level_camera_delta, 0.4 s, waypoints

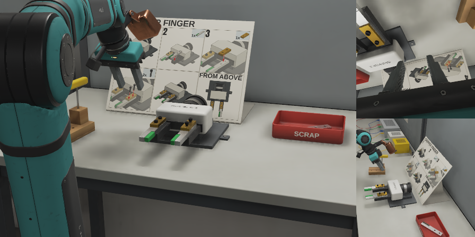R -127 379 1332, 19 89 42, -92 0 40, 43. Base. Camera 536, -1 34 94, 100 2 0

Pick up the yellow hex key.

R346481585451509525503 B500500500
